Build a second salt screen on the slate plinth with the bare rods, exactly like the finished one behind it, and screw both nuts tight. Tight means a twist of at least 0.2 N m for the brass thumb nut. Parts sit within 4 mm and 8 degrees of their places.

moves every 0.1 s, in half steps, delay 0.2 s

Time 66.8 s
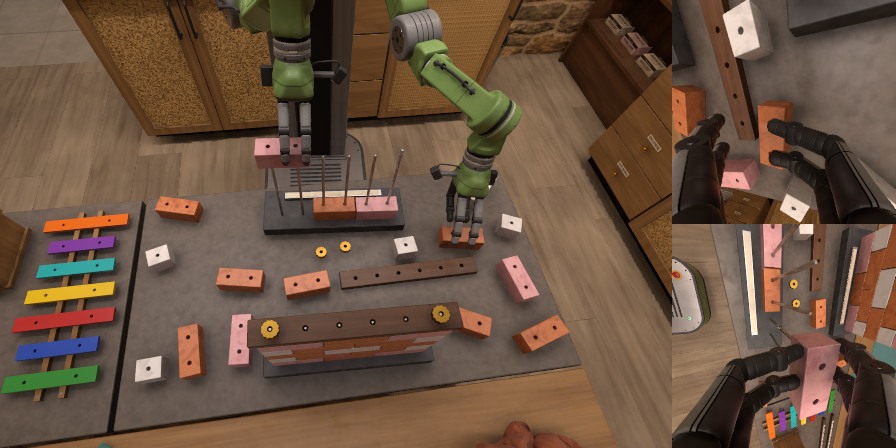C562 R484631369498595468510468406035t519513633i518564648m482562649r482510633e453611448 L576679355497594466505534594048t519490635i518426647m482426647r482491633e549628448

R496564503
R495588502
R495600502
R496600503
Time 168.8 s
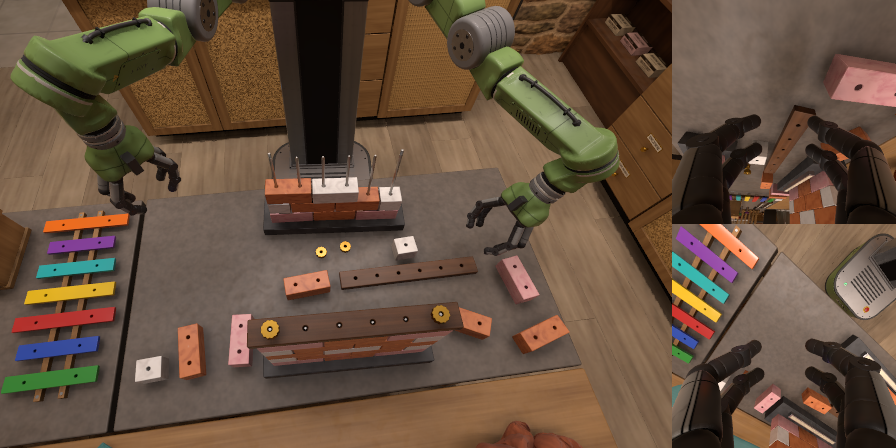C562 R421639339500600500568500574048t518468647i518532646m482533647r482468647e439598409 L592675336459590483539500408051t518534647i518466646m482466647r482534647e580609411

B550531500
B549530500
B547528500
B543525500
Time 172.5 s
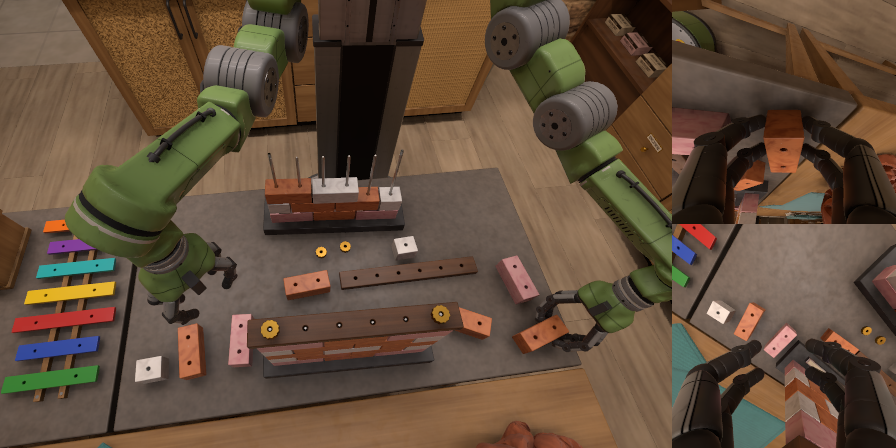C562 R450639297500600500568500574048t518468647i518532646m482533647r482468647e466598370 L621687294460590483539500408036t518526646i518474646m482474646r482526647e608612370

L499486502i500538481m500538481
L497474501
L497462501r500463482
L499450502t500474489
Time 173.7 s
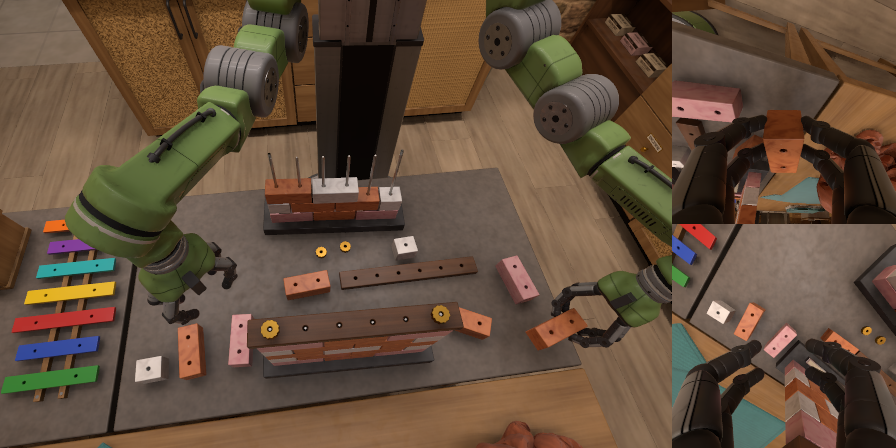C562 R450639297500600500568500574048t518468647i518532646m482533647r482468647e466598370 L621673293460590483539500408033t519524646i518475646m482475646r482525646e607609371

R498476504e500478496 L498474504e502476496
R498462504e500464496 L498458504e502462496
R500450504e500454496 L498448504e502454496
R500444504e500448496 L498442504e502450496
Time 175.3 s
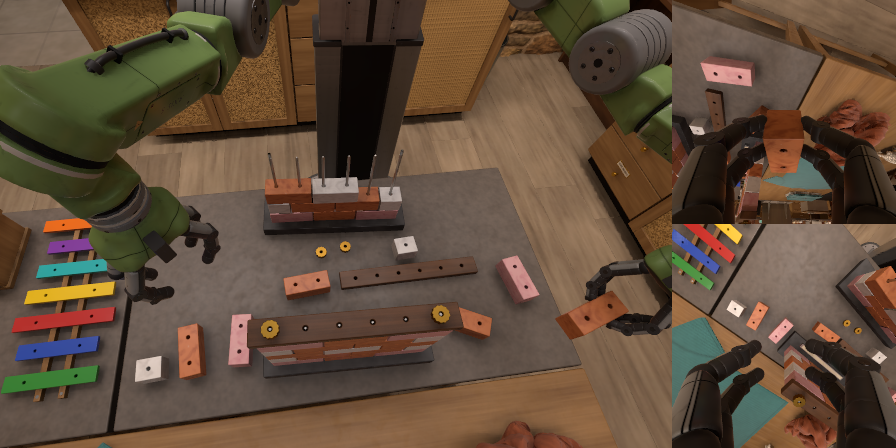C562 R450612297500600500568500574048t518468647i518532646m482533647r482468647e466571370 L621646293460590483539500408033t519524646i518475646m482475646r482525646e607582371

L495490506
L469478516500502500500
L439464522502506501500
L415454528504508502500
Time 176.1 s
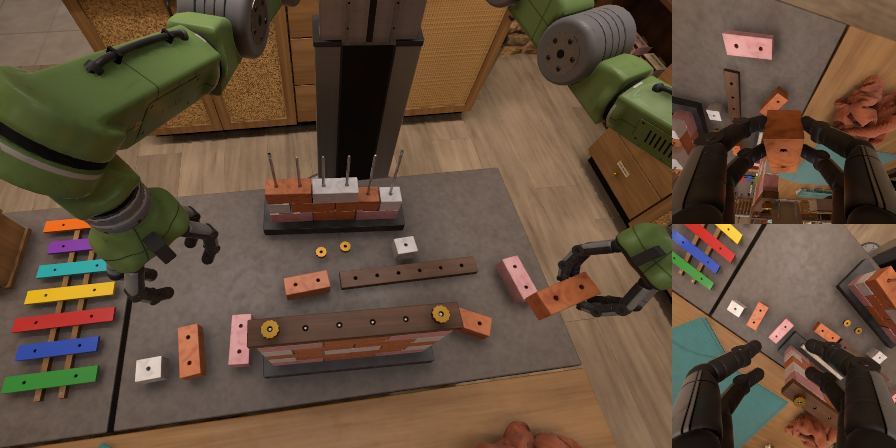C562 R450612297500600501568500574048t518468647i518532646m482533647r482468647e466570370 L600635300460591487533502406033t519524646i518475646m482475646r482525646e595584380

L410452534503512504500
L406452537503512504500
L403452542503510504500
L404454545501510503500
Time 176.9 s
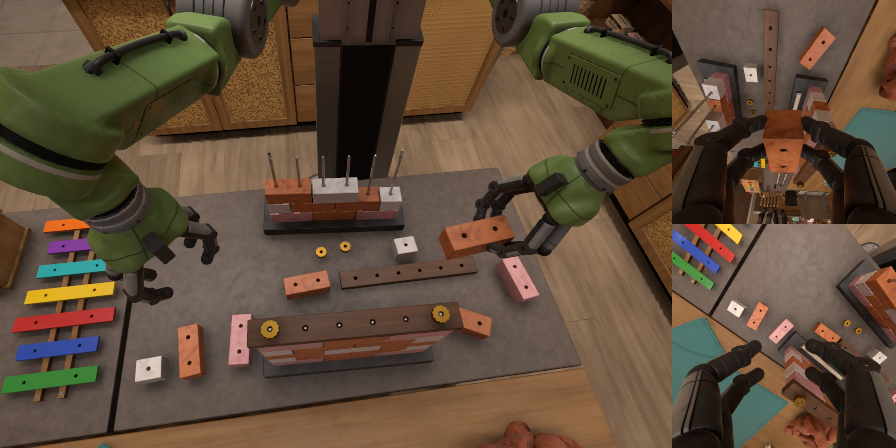C562 R450612297500600501568500574048t518468647i518532646m482533647r482468647e466570370 L561616317458590494520503402033t519524646i518475645m482475646r482525646e579580396

L422474572500510504500
L430484583500510504500
L441492591498510504500
L457506599499510502500
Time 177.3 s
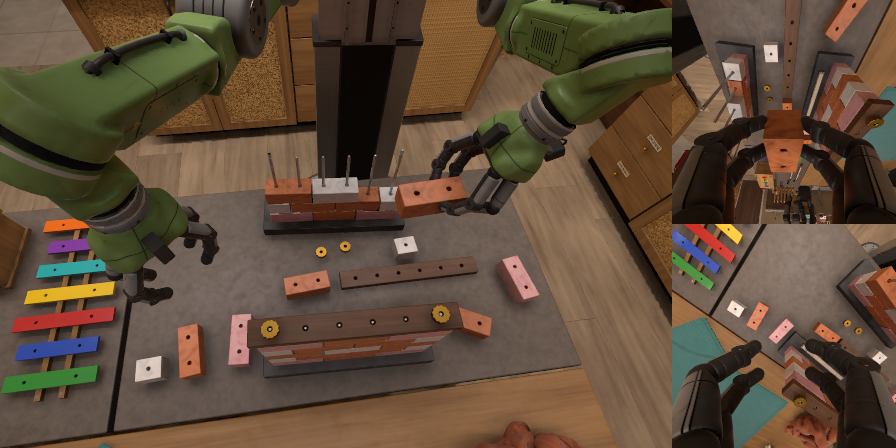C562 R450612297500600501568500574048t518468647i518532646m482533647r482468647e466570370 L544611332457590496514502401033t519524646i518475645m482475646r482525646e575582408

L473520603499508502500
L484530595498508504500
L490532583498508504500
L495530561501506503500
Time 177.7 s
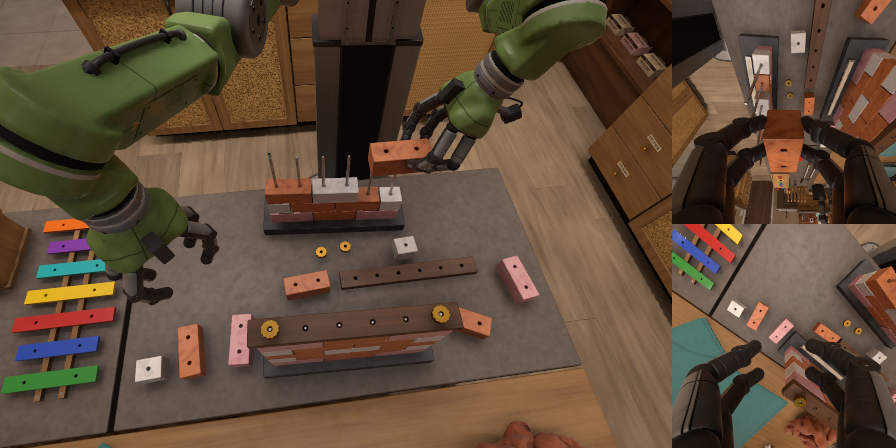C562 R450612297500600501568500574048t518468647i518532646m482533647r482468647e466570370 L537615353456590496508499400033t519524646i518475645m482475646r482525646e576587427

L497524539502506501500
L499512520
hold
Le498538487
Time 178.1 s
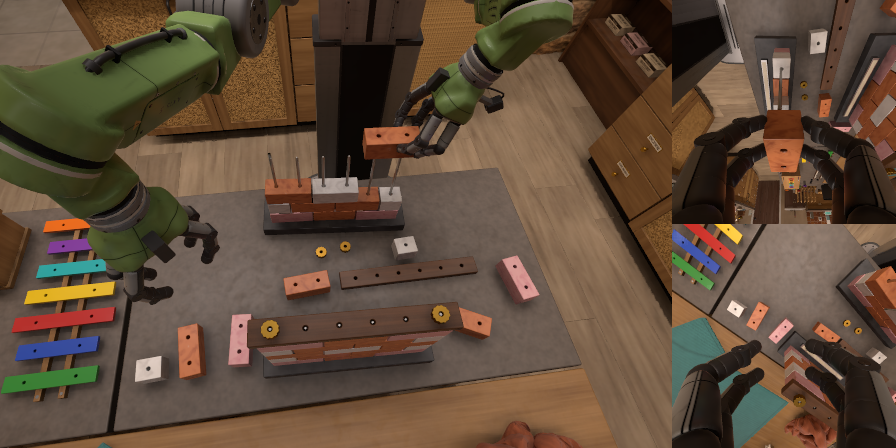C562 R450612297500600501568500574048t518468647i518532646m482533647r482468647e466570369 L536620362456590497505499400033t519524646i518475645m482475646r482525646e578589435

L501498503
Le498538487
Le498538487
L503498504
R501498503
hold
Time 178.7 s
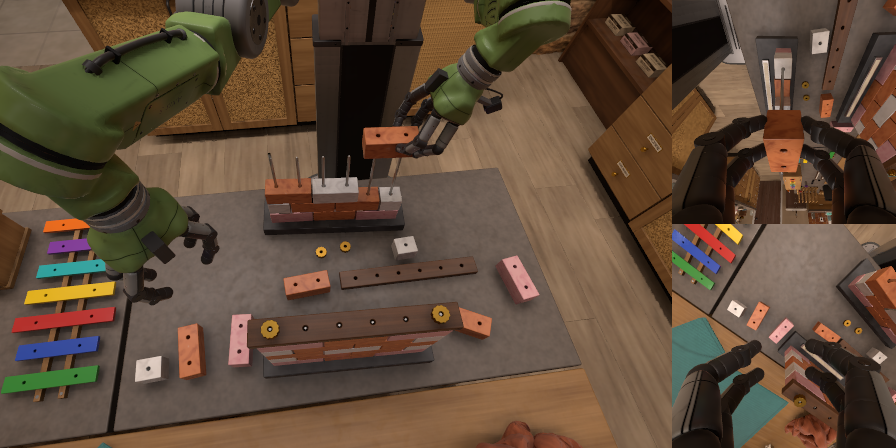C562 R450612297500600500568500574048t518468647i518532646m482533647r482468647e466570369 L536620362455590498504500400033t519524646i518475645m482475646r482525646e578589436

L502498501
hold
L501498503m500538480
L502498505499500502500
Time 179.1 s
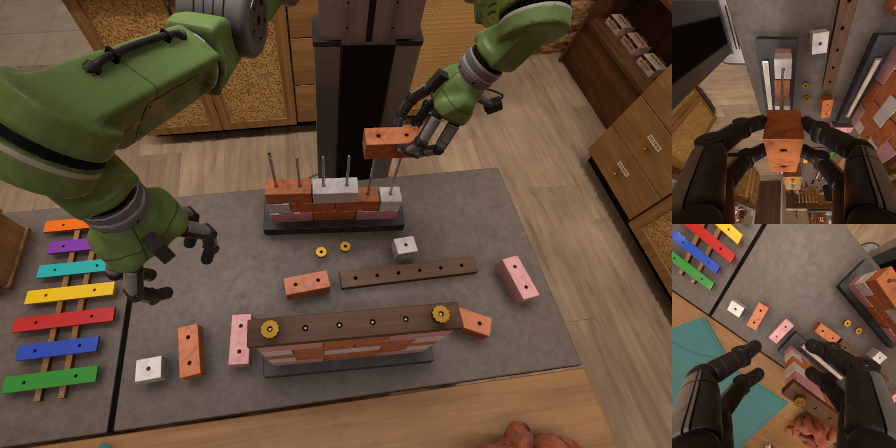C562 R450612297500600500568500574048t518468647i518532646m482533647r482468647e466570369 L536620362455590498504500400033t519524646i518475645m482475646r482525646e578589435

L503498506501500503500
L503498506e498506499
L503500504
L501504503
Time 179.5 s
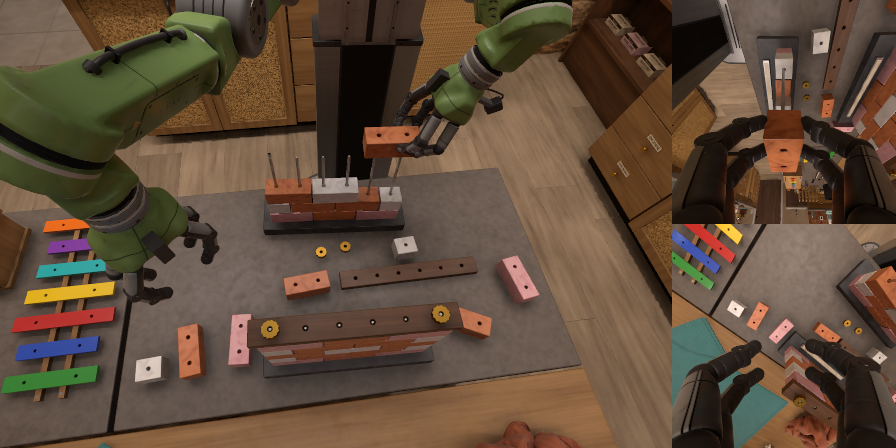C562 R450612297500600500568500574048t518468647i518532646m482533647r482468647e466571369 L537620362455589498504500400033t519524646i518475645m482475646r482525646e577590436

L501510503
L503514504
L503516504
L501516503
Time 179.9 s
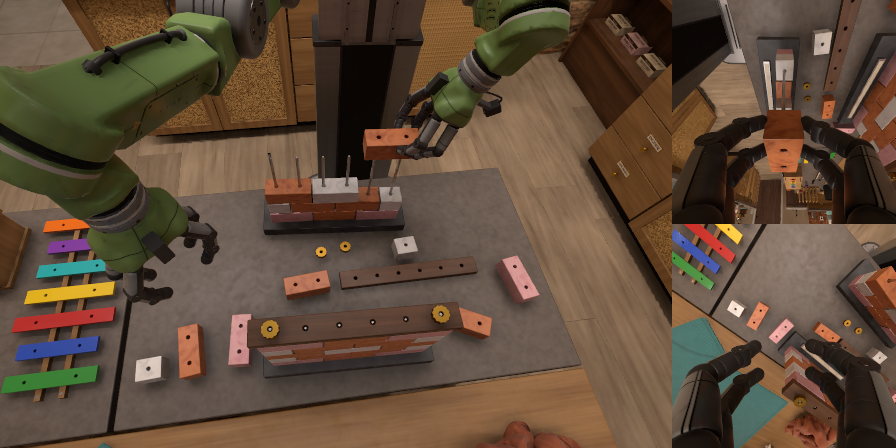C562 R450612297500600500568500574048t518468647i518532646m482533647r482468647e466571369 L537623362455589498504500400033t519524646i518475645m482475646r482525646e578591436

L500514504
L500510504
L501504503
hold
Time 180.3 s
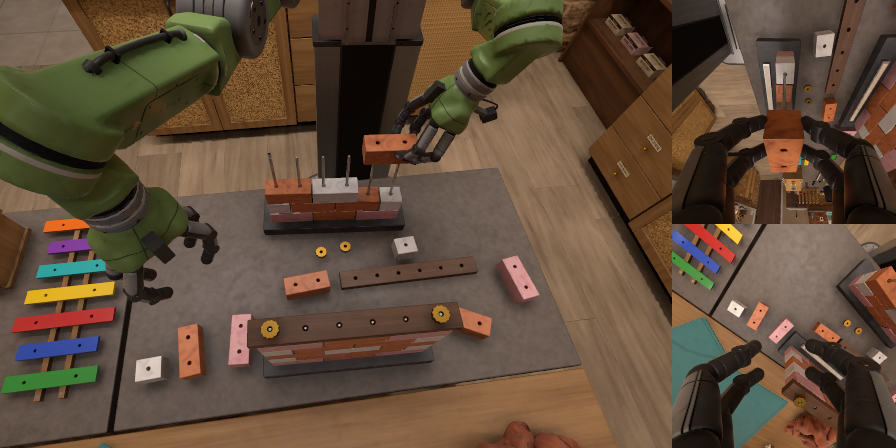C562 R450612297500600500568500574048t518468647i518532646m482533647r482468647e466571369 L537626363455589498504500400033t519524646i518475645m482475646r482525646e578593437

hold
L501508503
L501524503499502502500
L501540503
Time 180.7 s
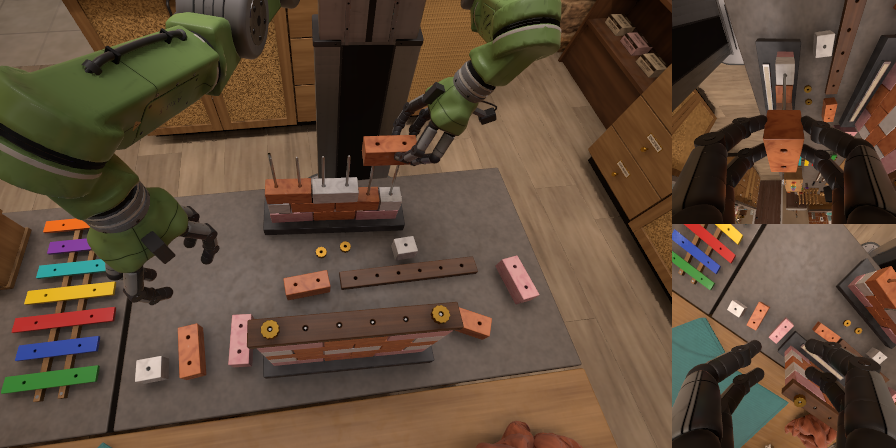C562 R450612297500600500568500574048t518468647i518532646m482533647r482468647e466571369 L537627362455589498504500400033t519524646i518475645m482475646r482525646e578593437

L500556500
L500576500
L501590503
L501584503
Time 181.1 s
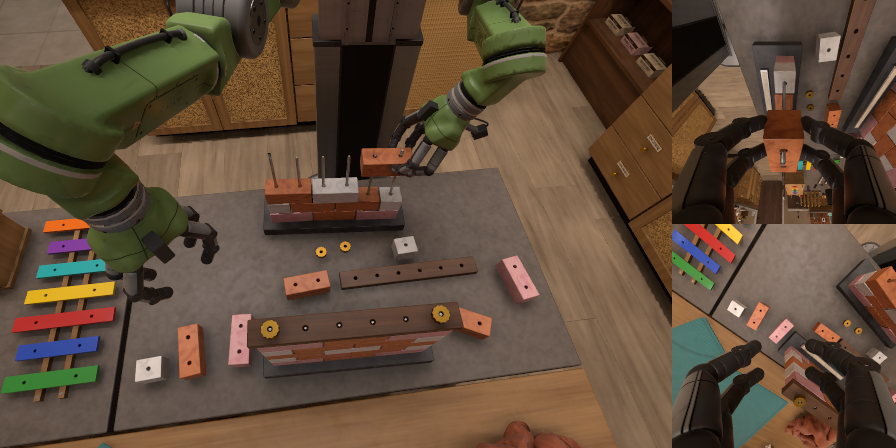C562 R450612297500600500568500574048t518468647i518532646m482533647r482468647e466571369 L536640362454589499503500400033t519524646i518475645m482475646r482525646e578598438

L502568505
L502546505
L502532505
L501518503
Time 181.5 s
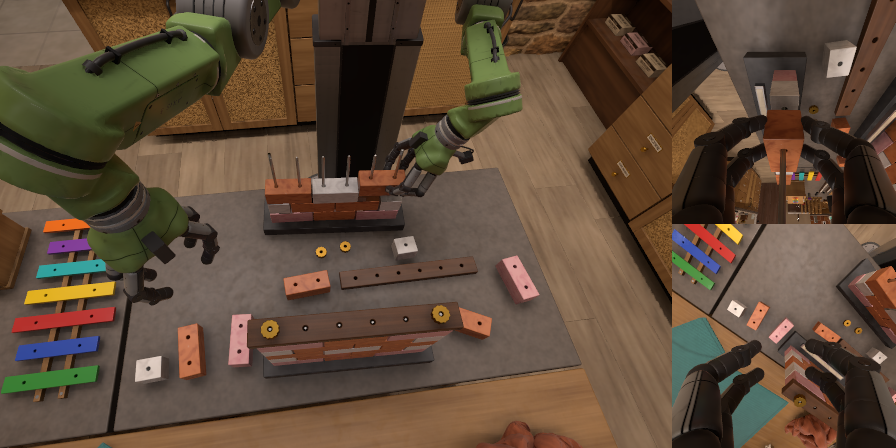C562 R450612297500600500568500574048t518468647i518532646m482533647r482468647e466571369 L537656363454589499503500400033t519524646i518475645m482475646r482525646e578603440

L502510501
hold
hold
hold
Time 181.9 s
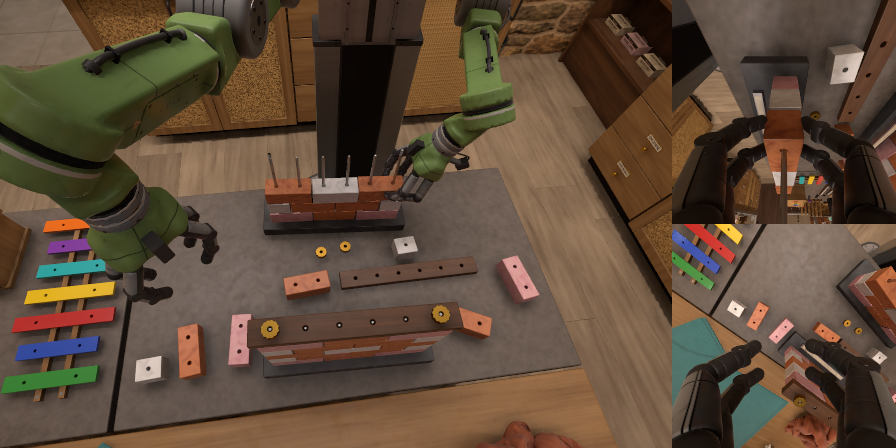C562 R450612297500600500568500574048t518468647i518532646m482533647r482468647e466571369 L537659363454589498503500400033t519524646i518475645m482475646r482525646e578604440

L501498503500500500500
Lt500481493i501530487m501530487r501471488
L501498503t500493498i500511497m500511497r500489497
Lt500501500i500500501m500499500r500501500
Lt500501500i500499500m500499500r500501500
Lt500501500i500499500m500499500r500501500
Lt500501500i500498500m500498500r500501500
Lt500504500i500496500m500495500r500504500
L501500503t500505500i500495500m500495500r500505500
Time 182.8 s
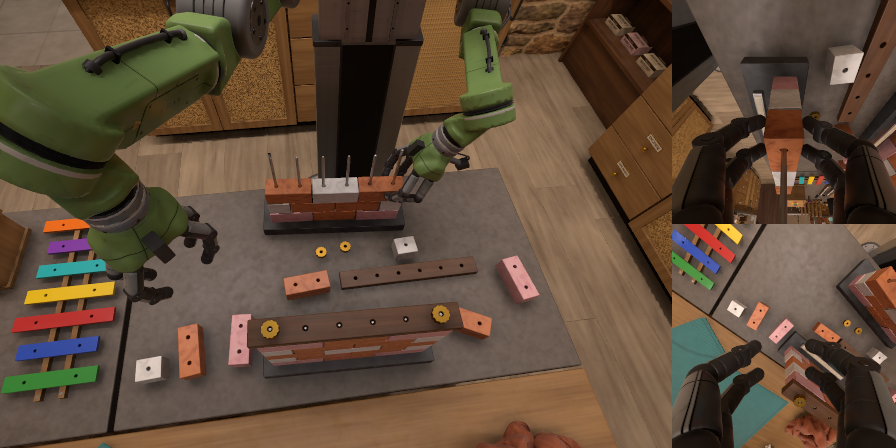C562 R450612297500600500568500574048t518468647i518532646m482533647r482468647e466571369 L537659363454589498503500400039t519527646i518472646m482473646r482528646e578604440

Li500497500r500504500
hold
hold
hold
R491522522501514498500 L508482502t500500501
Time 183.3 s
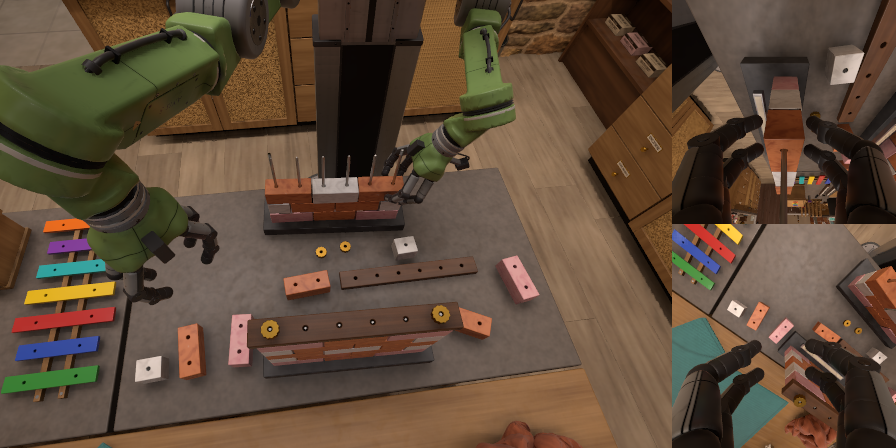C562 R450612297500600500568500574048t518468647i518532646m482533647r482468647e466571369 L537659363454589498503500400048t519532646i518468646m482468646r482532646e578604440

R478548543502530496500 L515464501
R470562552500536496500 L517444502501500498500
R469562554500538496500 L516430504503498495500
R469564554503538495500 L514414503505498491500
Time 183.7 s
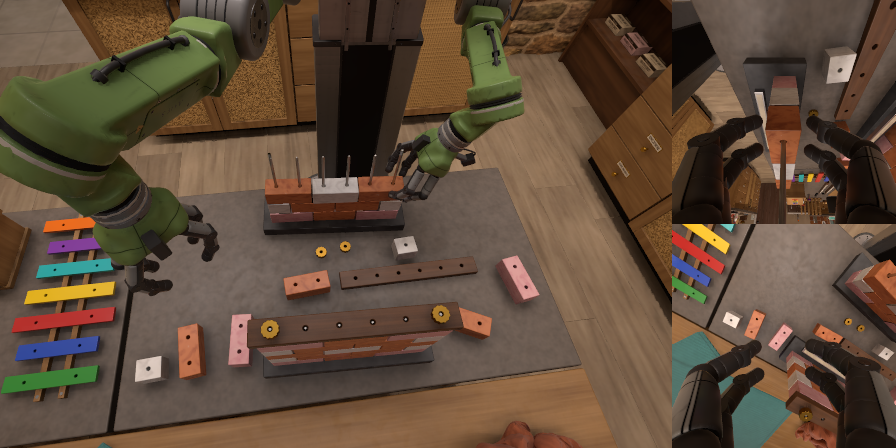C562 R446620303502600501579498561048t518468647i518532646m482533647r482468647e465576376 L539652362455589498504500400048t519532647i518468646m482468646r482532646e578602440

R471564555505538496500 L512402502508496489500
R470564552504538497500 L510396498509496487500
R471564550504538497500 L506402489507496486500e497460453
R470564552505538496500 L493434458506496488500e490480425
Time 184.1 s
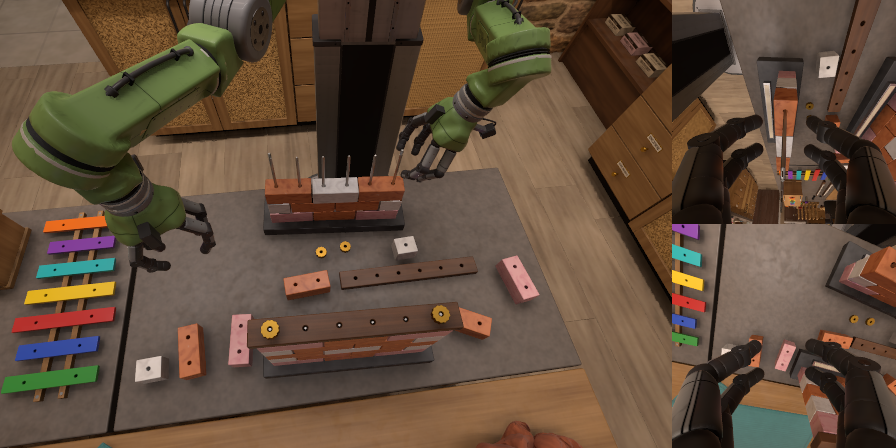C562 R440634315506600502593494536048t518468647i518532646m482533647r482468647e464584385 L542632363462592501507504400048t519532647i518468646m482468646r482532646e577594436

R472566553505536496500 L482472427506496488500e484490401
R472566553504536497500 L477516415505496487500e480498404
R472568553504538497500 L476550420502494488500
R472566553504538497500 L489576440499494488500
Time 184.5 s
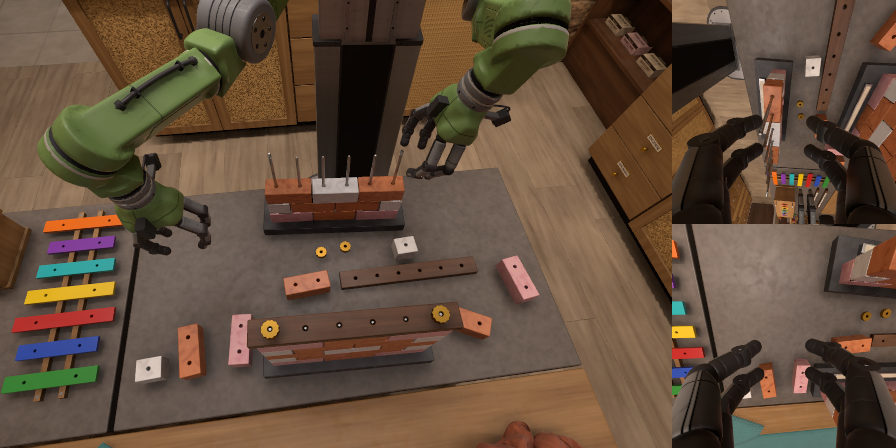C562 R434649326510600503599490509048t518468647i518532646m482533647r482468647e463590393 L539625350471596504510507401048t519532647i518468646m482468646r482532646e574591418

R472564553505536496500 L502588458497494489500
R473560551506536497500 L516596479496494491500
R476552546505532498500 L524600492496494491500
R487532529503520499500 L530604500494492490500
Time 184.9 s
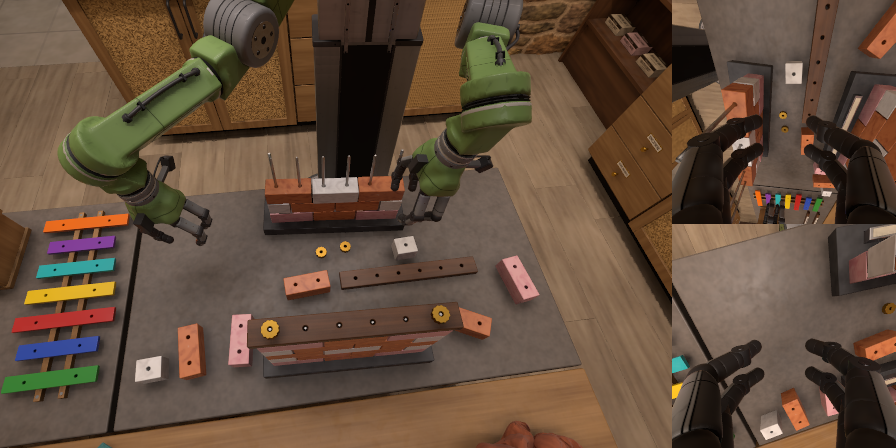C562 R427663337514599503597487480048t518468647i518532646m482533647r482468647e463595399 L539644339479598504515507401048t519532647i518468646m482468646r482532646e572599410

R496510512 L531604501493494492500
L526596502491496495500
L521586504
L513568505493498501500
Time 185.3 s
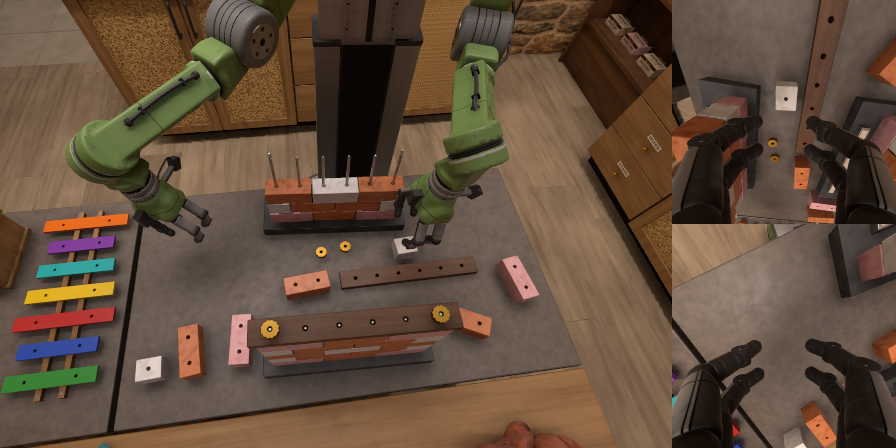C562 R425667340515599503595487472048t518468647i518532646m482533647r482468647e463597400 L544665339484599500519503402048t519532647i518468646m482468646r482532646e573607414

L508546506
L503524506
hold
hold
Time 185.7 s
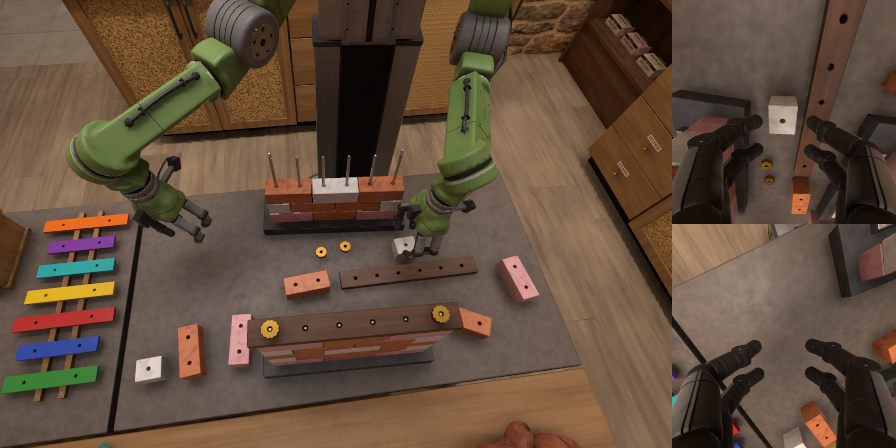C562 R425667340514599503595487472048t518468647i518532646m482533647r482468647e463597400 L546676339483599498520501402048t519532647i518468646m482468646r482532646e574610416

hold
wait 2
R503500499
hold
R502498501
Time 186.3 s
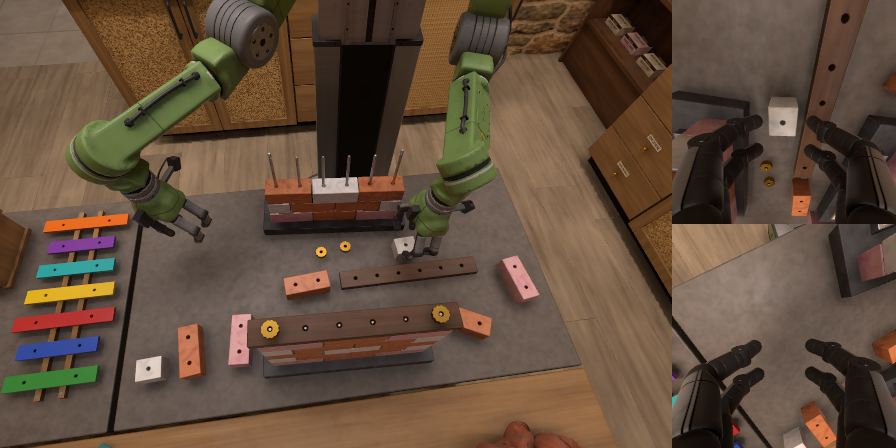C562 R425667340514599503595487472048t518468647i518532646m482533647r482468647e463597400 L546676339483599497520501402048t519532647i518468646m482468646r482532646e574610416

hold
hold
L501510503499502502500
L500522504
L500520504
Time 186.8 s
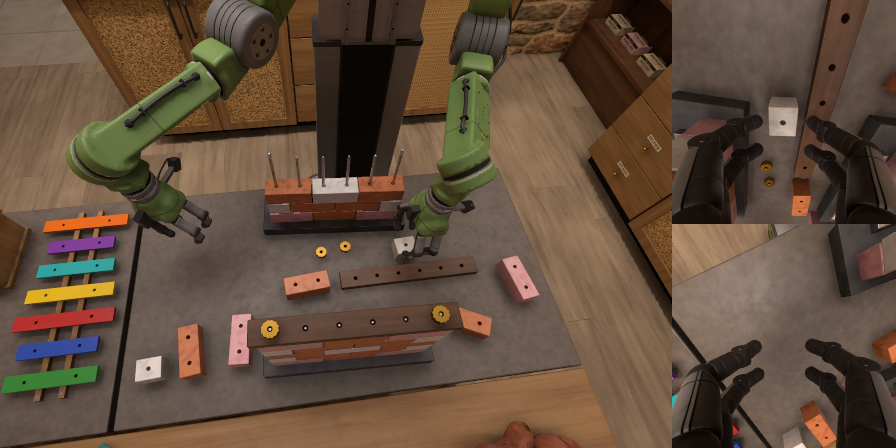C562 R426667340514599503595487472048t518468647i518532646m482533647r482468647e463597400 L546676339483599497520500402048t519532647i518468646m482468646r482532646e574610416

L501514503
L502518501
L502528501
L501526503
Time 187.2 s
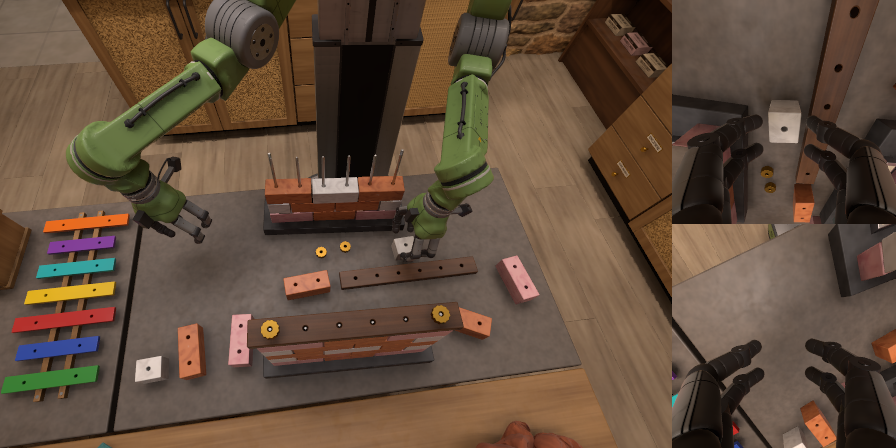C562 R426667340514599503595487472048t518468647i518532646m482533647r482468647e463597400 L546681340483598497519501402048t519532647i518468646m482468646r482532646e574611416

L501518503
hold
hold
hold
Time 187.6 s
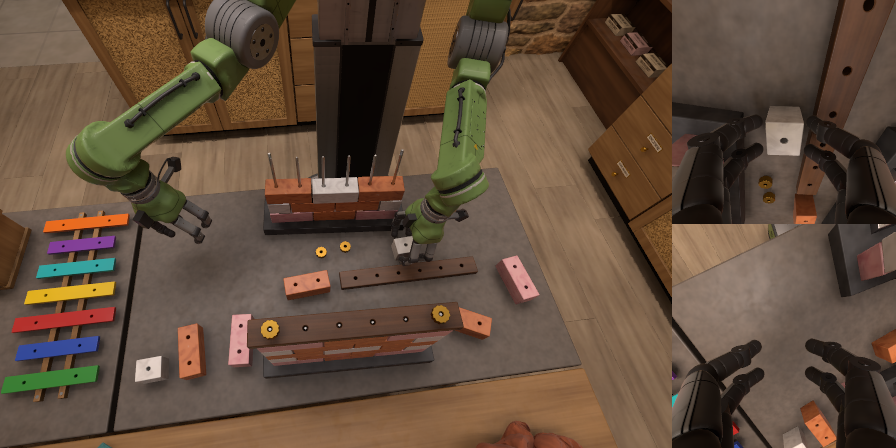C562 R426667340514599503595487472048t518468647i518532646m482533647r482468647e463597400 L546685340483598497519501402048t519532647i518468646m482468646r482532646e574612416

hold
Lt500494500i500505501m500505501r500495501
Lt500489500i500511501m500510501r500490501
Lt500494499i500510500m500510500r500489500
Lt500499500i500502500m500506500r500494500
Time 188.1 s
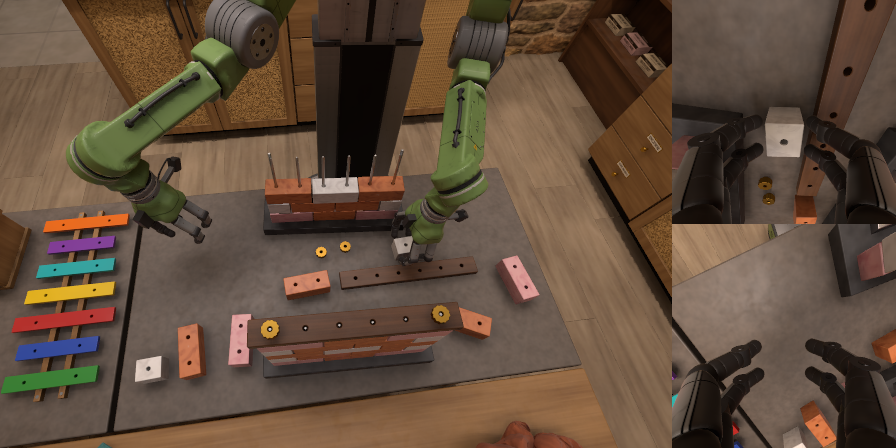C562 R426667340514599503595487472048t518468647i518532646m482533647r482468647e463597400 L546685339483598497519500402042t519529647i518470647m482470647r482530647e574612416

Lt500492498i500510497m500509498r500492498
Lt500481494i500525491m500524491r500476491
Lt500471488i500539482m500538482r500462482
Lt500470486i500541479m500540479r500460480
L501494503t500471487i500540480m500539481r500462481
L500486504t500473488i500539481m500538482r500464482
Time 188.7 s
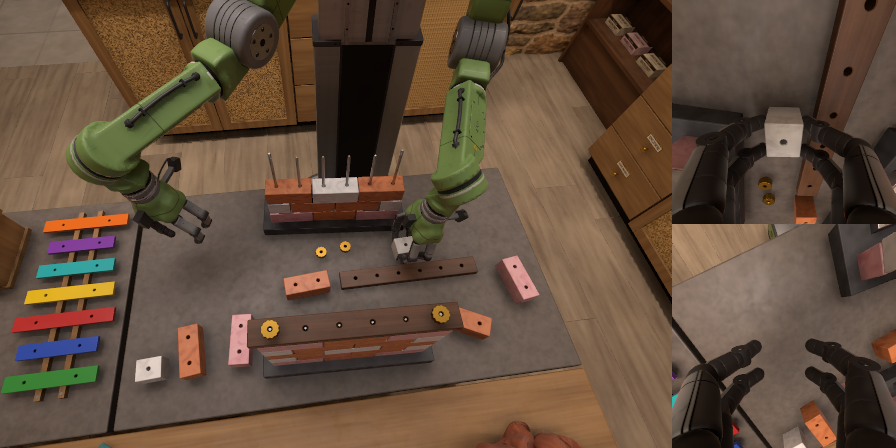C562 R426667340514599503595487472048t518468647i518532646m482533647r482468647e463597400 L546685339483598497519500402034t519524647i518475647m482475647r482524646e574612416

L501474503i500538482r500464483
L504462502m500537482
L502450501
L500442500
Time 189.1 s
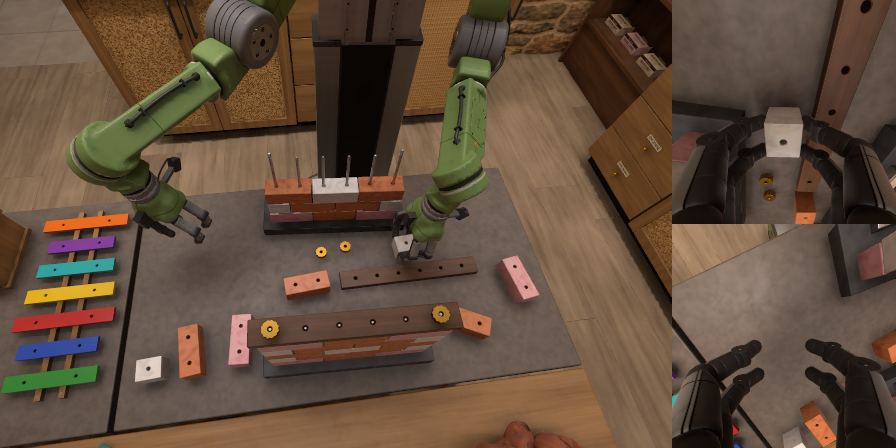C562 R426667340514599503595487472048t518468647i518532646m482533647r482468647e463597400 L546682340483598497519500402033t519524646i518475647m482475647r482524646e574611417

L500454500
L502476501
hold
hold
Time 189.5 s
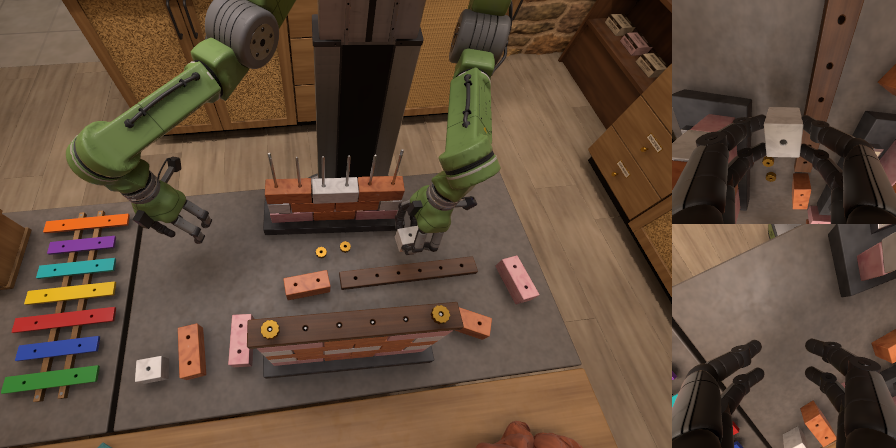C562 R426667340514599503595487472048t518468647i518532646m482533647r482468647e463597400 L546672339483598497519500402033t519524646i518475647m482475647r482524646e574609417

hold
L500462500495502502500
L500422500492504503500
L499400502492504503500
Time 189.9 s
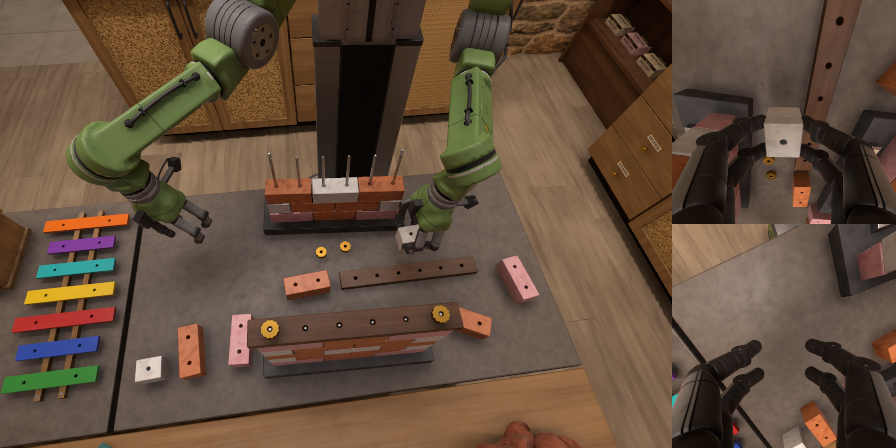C562 R426667340514599503595487472048t518468647i518532646m482533647r482468647e463597400 L546669339482598496518499402033t519524646i518475647m482475647r482524646e574608418

L498394504492506503500
L498388504494506503500
L501386507495506502500
L498388517498506499500
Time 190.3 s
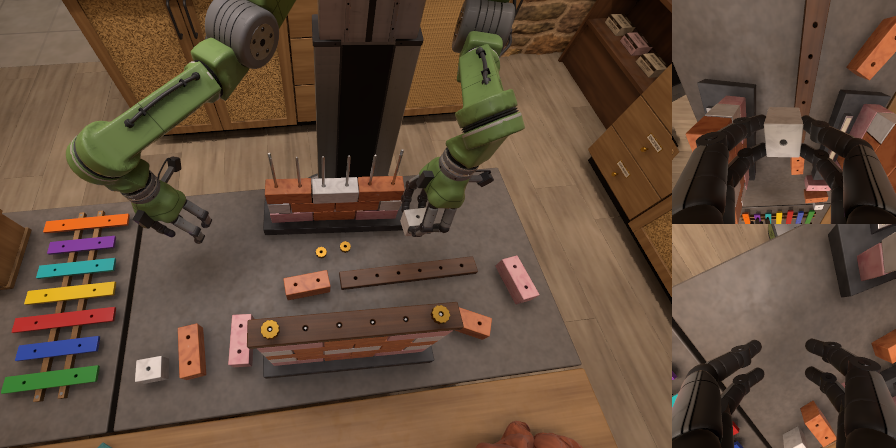C562 R426667340515599503595487472048t518468647i518532646m482533647r482468647e463597400 L545647340480597490515493401033t519524646i518475647m482475647r482524646e574603419

L492396532504508497500
L483410554506508497500
L473428574506506497500
L466444582509506496500e508464529
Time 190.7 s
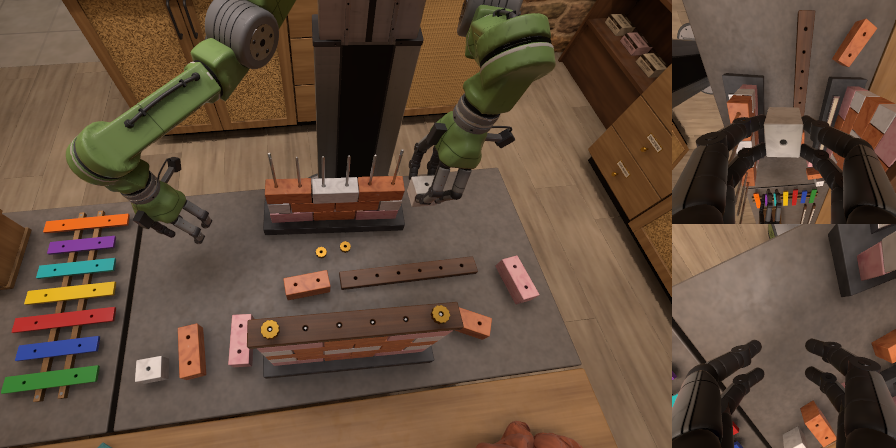C562 R426667340514599503595487472048t518468647i518532646m482533647r482468647e463597400 L544625346481598491510493401033t519524646i518475647m482475647r482524646e575594421

L465458576512506495500e505478516
L469484554509506496500
L477508531508504497500
L488512514
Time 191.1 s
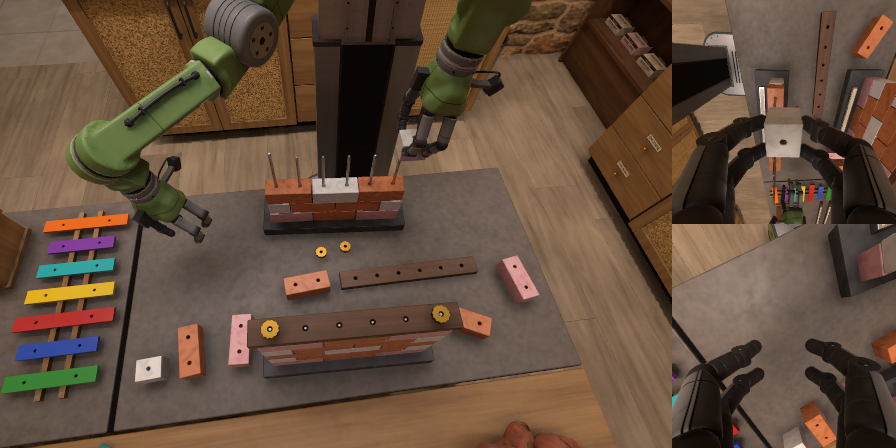C562 R426667340514599503595487472048t518468647i518532646m482533647r482468647e462596400 L537617361484599497506498400033t519524646i518475647m482475647r482524646e576589426

hold
hold
hold
L503500504500502500500
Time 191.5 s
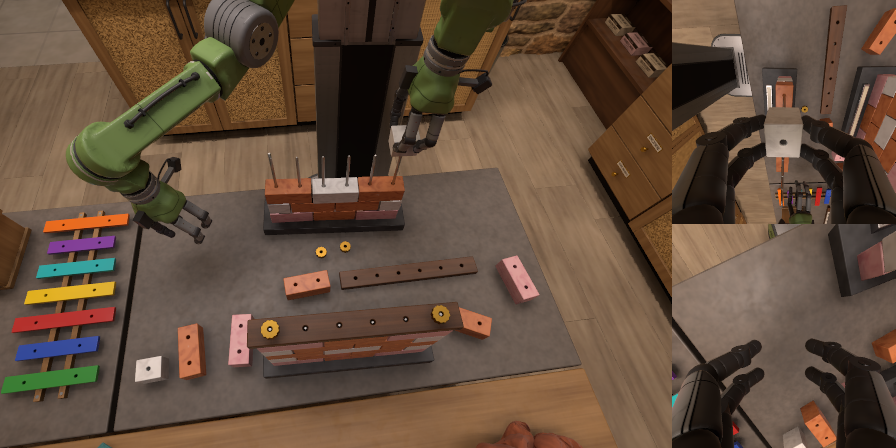C562 R426667340514599503595487472048t518468647i518532646m482533647r482468647e462596400 L535619362485599500506500400033t519524646i518475647m482475647r482524646e576589426

L503504504
L504508502502502501500
L502512501
L500516500500500500500
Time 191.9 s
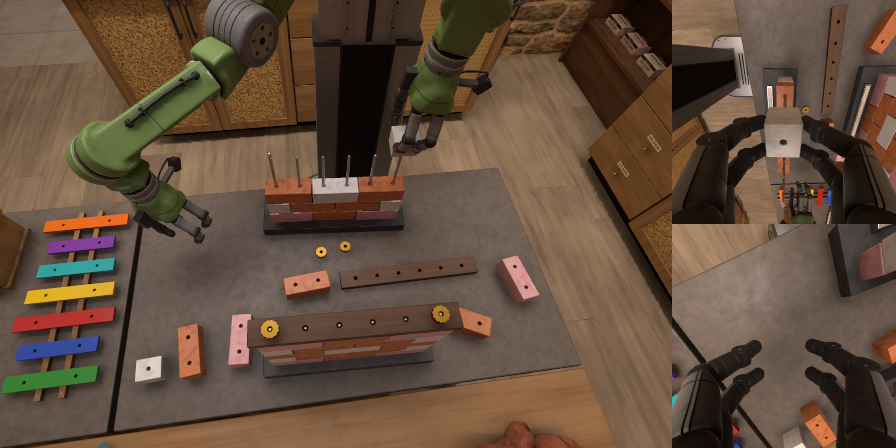C562 R426667340514599503595487472048t518468647i518532646m482533647r482468647e462596400 L535620363485599501504501400033t519524646i518475647m482475647r482524646e576589426

L501516503
L501516503
L501514503
L501508503
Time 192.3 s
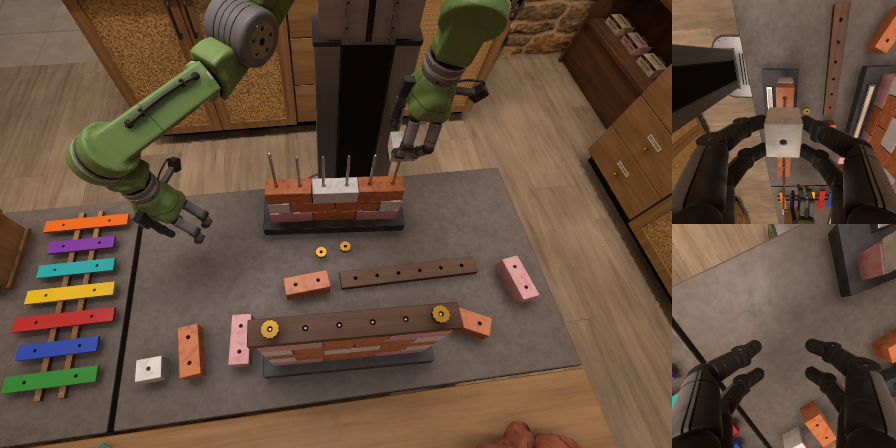C562 R426667340514599503595487472048t518468647i518532646m482533647r482468647e462596400 L535624362485599501504501400033t519524646i518475647m482475647r482524646e576592426

L502502501
hold
hold
L501510503t499473489i500539481m500538482
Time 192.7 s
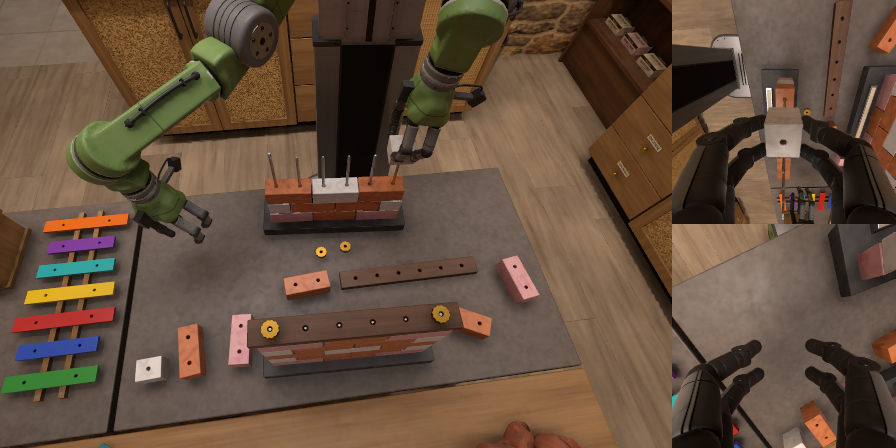C562 R426667340514599503595487472048t518468647i518532646m482533647r482468647e462596400 L535625362485599501504501400033t519524646i518475647m482475647r482524646e576593426

L501524503498498499500
L501546503
L501564503
L501568503
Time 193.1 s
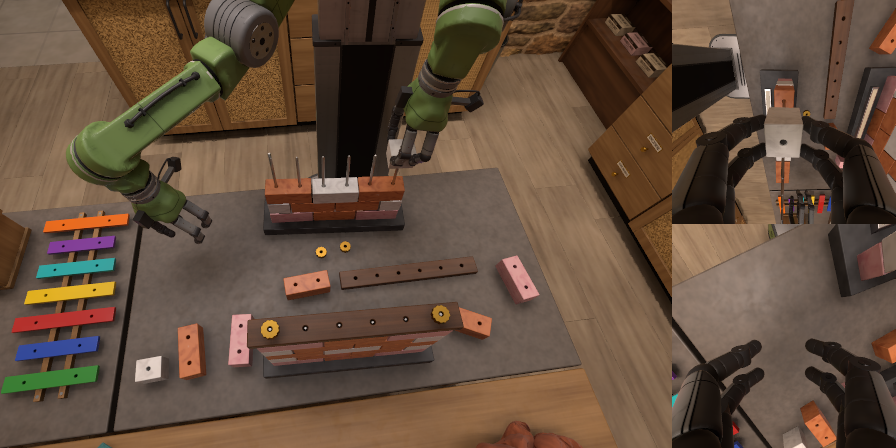C562 R426667340514599503595487472048t518468647i518532646m482533647r482468647e462596400 L535631362485599500505501400033t518524646i518475647m482475647r482524646e577597427

L504564502
L504550502
L503534504t500474489m500537482
L501520503
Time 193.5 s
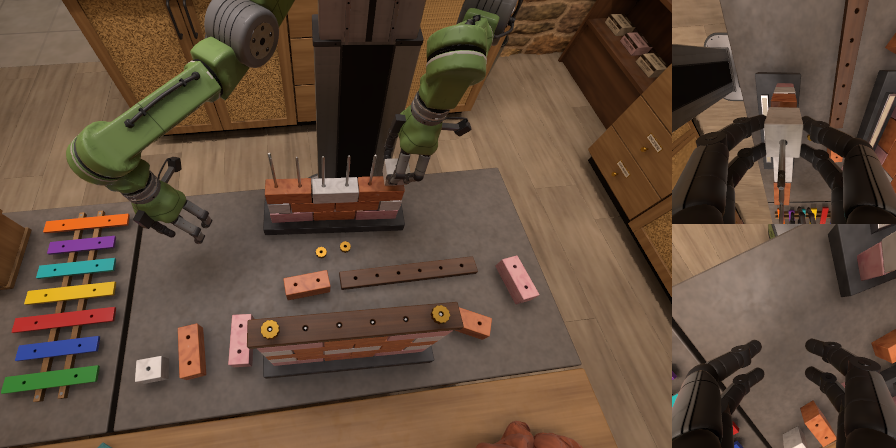C562 R426667340514599503595487472048t518468647i518532646m482533647r482468647e462596400 L535645362485599500505501400033t518524646i518475647m482475647r482524646e578604429

L501510503
L503504504
hold
hold
